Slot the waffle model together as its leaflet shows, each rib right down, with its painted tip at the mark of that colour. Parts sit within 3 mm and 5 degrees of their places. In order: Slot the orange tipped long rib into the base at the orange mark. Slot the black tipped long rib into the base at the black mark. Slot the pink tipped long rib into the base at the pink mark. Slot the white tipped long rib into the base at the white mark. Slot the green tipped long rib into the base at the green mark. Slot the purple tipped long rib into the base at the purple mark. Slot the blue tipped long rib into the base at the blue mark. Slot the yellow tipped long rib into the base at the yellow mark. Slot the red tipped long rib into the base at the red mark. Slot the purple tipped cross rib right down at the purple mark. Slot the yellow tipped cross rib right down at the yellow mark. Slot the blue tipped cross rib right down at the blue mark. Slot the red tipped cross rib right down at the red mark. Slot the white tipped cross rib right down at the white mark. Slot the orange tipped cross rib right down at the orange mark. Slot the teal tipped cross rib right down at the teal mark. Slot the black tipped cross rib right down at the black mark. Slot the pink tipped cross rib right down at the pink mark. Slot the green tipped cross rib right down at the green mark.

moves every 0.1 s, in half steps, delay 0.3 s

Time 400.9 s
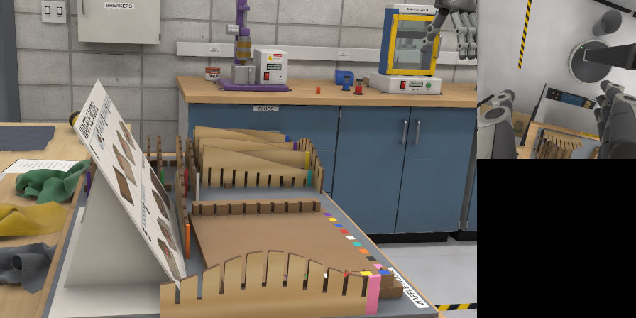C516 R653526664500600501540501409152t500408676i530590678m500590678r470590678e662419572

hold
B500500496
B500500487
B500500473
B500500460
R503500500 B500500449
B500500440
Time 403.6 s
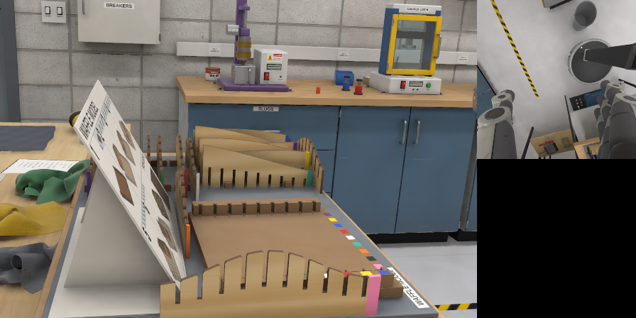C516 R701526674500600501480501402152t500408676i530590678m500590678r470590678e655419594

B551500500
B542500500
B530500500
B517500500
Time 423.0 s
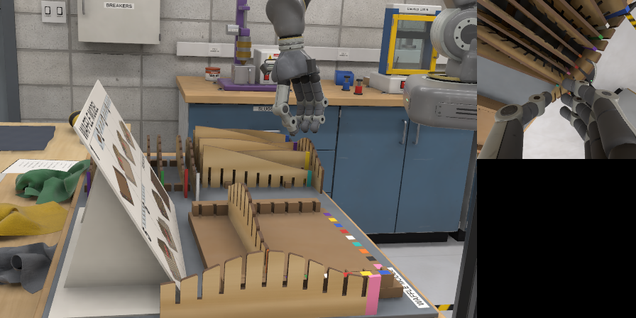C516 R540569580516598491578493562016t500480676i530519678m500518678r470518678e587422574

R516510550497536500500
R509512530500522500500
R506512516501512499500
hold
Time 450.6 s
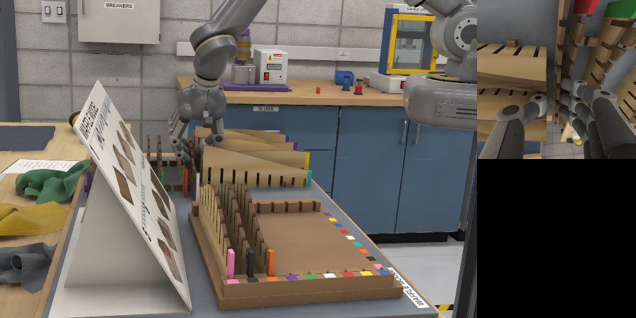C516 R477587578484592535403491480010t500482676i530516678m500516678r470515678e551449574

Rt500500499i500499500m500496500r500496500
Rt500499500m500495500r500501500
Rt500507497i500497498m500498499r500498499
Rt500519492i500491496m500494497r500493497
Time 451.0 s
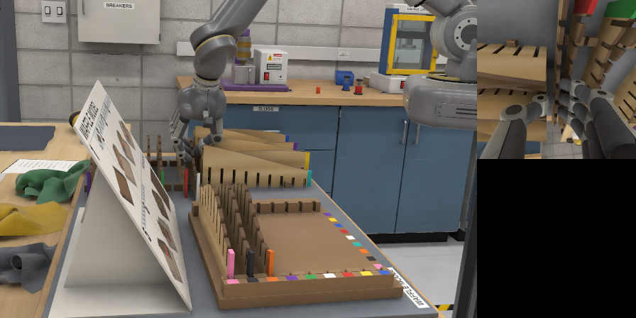C516 R477587578484592534403490480003t500486676i530512679m500512678r470512678e551449574

Rt500528485i500486494m500489494r500487494
Rt500528484i500485493m500486493r500485493
R500498500t500527485
R500488500
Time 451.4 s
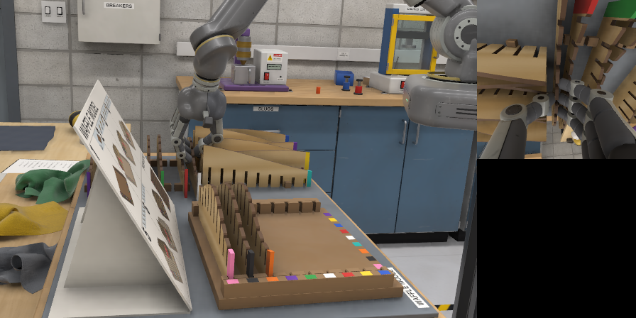C516 R477587578484592534403491480000t500487676i530511678m500511678r470512678e551449574

R500474500t500526486i500485494
R501448501
R501424501
R500412503
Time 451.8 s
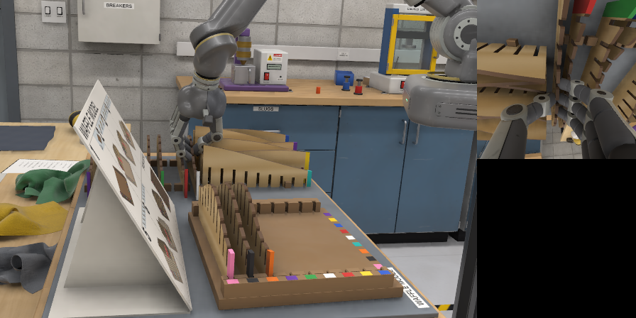C516 R477586578484592534403490480000t500489675i530511677m500511677r470511677e552449574

R501416501
R500432500
R499450499
R499470499e512490508
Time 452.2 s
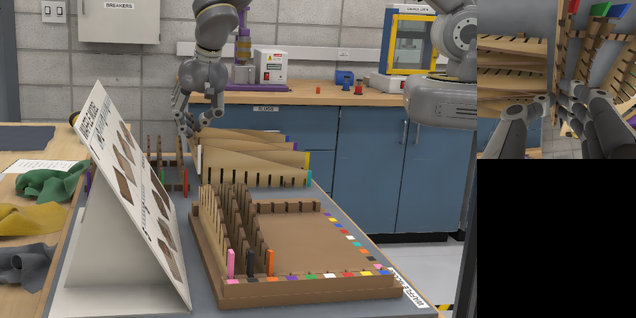C516 R477569578483592534403490479000t500488675i530510678m500511677r470511677e559441575

R499482501
R500492503
hold
hold
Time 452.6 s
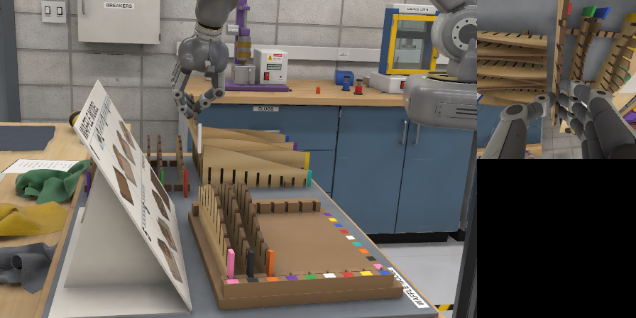C516 R477559578484592534403490480000t500488675i530510678m500511677r470511677e565436577

hold
hold
R511488482
R522478461
R535478435501498501500
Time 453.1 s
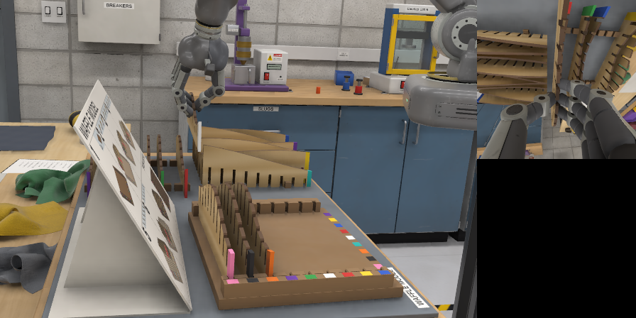C516 R477559578484592534403491480000t500488675i530510678m500511677r470511677e565436577

R545486416
R551494407
R551496407
R549494412501498499500
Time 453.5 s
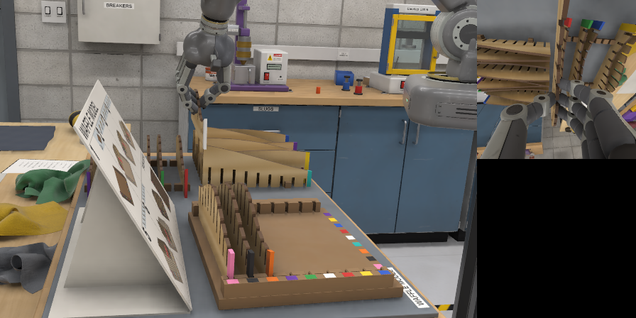C516 R483555567483592535403490479000t500489675i530510678m500511677r470511677e570432571

R549492414
R549494412500498500500
R548496410
R547502409
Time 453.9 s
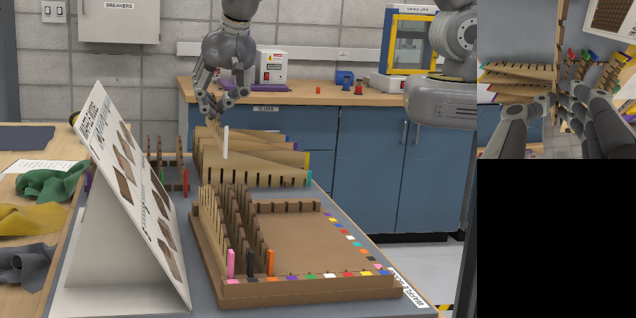C516 R494554547482592535403490478000t500489675i530510678m500511677r470511677e574430563

R548512410500500500500
R548522413e488514463
R548526413500498500500e483520461
R546530411
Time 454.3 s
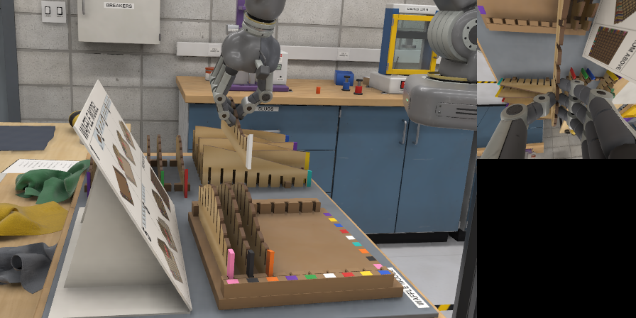C516 R505554527481592535403489477000t500489675i530510678m500511677r470511677e575430555

R548534410500498500500
R546532411
R543530414500498500500
R545530416
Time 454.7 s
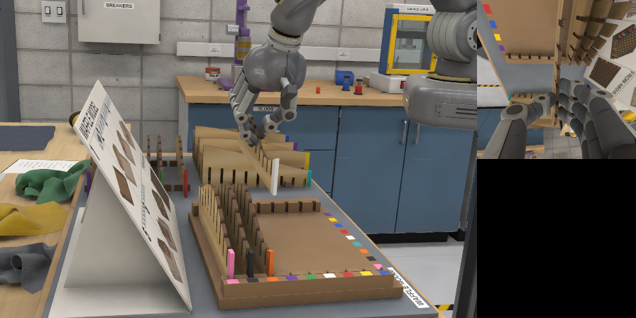C516 R514559510481592535404489476000t500489675i530510678m500511677r470511677e572433548

R545530418500498500500
R537528434
R528526453
R517522477
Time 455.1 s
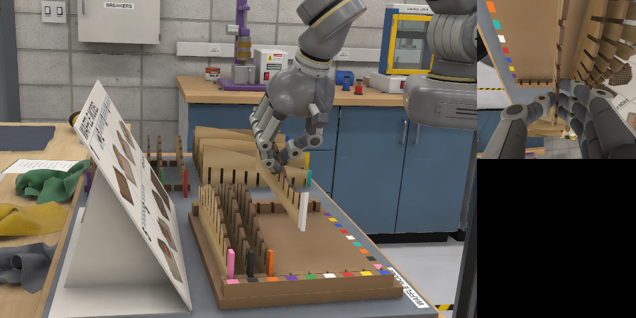C516 R526567488481591536404489475000t500489675i530510678m500511677r470511677e569442532

R508516490
R503508497
hold
Rt500525487m500485493r500485493
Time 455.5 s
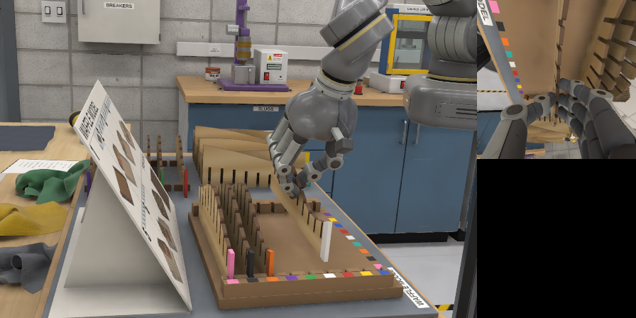C516 R531573479480591536404489474000t500489675i530510678m500511677r470511677e569446526

hold
hold
R499504499
R499510496503498500500
R500514494
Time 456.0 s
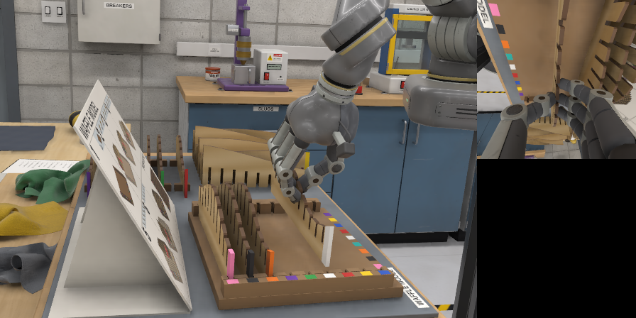C516 R531573479480591536404489474000t500488675i530510678m500511677r470511677e569446526

R500512494503500500500
R502510496
R502508496497500500500
R500512500492500500500
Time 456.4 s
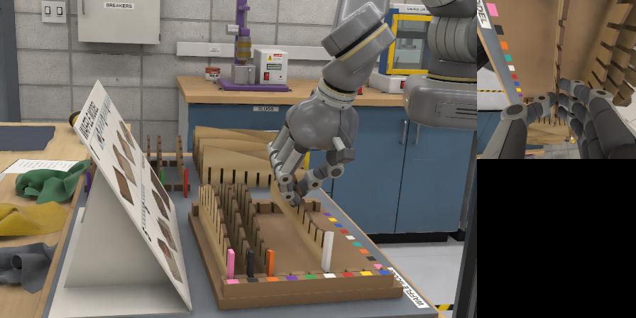C516 R531575478480591537404490474000t500488675i530511678m500511677r470511677e568448525

R501516504489500499500
R500512503492500500500e486500518
R500504500496500498500e491502511
R500500497
